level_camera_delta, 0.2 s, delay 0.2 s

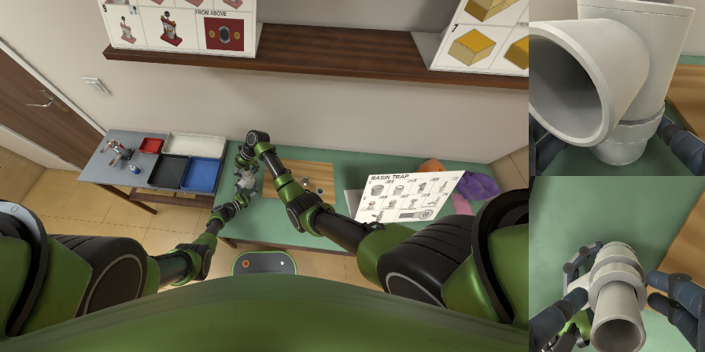R -87 821 443, 1 100 1, 90 -1 43, 53, tips 0 -35 145, 12 35 146, -12 36 146. L -89 937 439, 24 24 94, 97 0 -24, 53, tips 0 37 145, 12 -36 146, -12 -32 146. Base. Camera 1764, 0 89 46, 100 0 0

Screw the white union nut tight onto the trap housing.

R499499499499406500502t500498500i500500500m500500500 L500500500500500500485t500475493i500521495m500519495 B500500500
